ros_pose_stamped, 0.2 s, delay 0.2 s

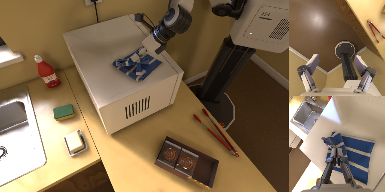R 545 -572 345, 12 -60 -79, -96 14 -26, 3. L 563 247 401, 0 0 -100, 0 -100 0, 96. Camera 1034 -419 844, -54 -12 -84, -27 96 4
right_pose: {position: {x: 0.5452, y: -0.5716, z: 0.3446}, orientation: {x: 0.587, y: -0.742, z: 0.289, w: 0.145}}
right_gripper: {position: 0.0026}
left_pose: {position: {x: 0.5627, y: 0.2473, z: 0.4008}, orientation: {x: 1.000, y: 0.000, z: -0.001, w: 0.000}}
left_gripper: {position: 0.0960}

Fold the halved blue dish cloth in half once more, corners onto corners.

right_pose: {position: {x: 0.5068, y: -0.5495, z: 0.3335}, orientation: {x: 0.586, y: -0.740, z: 0.302, w: 0.132}}
right_gripper: {position: 0.0051}
left_pose: {position: {x: 0.5639, y: 0.2469, z: 0.4004}, orientation: {x: 1.000, y: 0.000, z: -0.001, w: 0.000}}
